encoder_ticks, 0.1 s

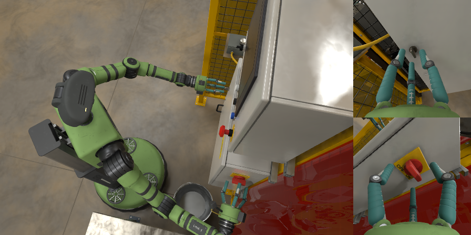R joints 13 39 57 71 -74 98 -159, 440 -519 1049, 78 62 6, -6 -3 100, 84. L joints 61 11 -86 49 -124 -20 12, 709 -65 926, 71 -71 0, -71 -71 0, 36. Torso joints 719. Camera 182 -509 2163, 17 32 -93, 85 -53 -3
2194,2487,2695,2856,1203,3159,234,84,2738,2177,1075,2611,635,1822,2185,36,719

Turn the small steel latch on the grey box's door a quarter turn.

2119,2478,2785,2902,1248,3206,256,97,2758,2136,1041,2542,627,1800,2231,0,719
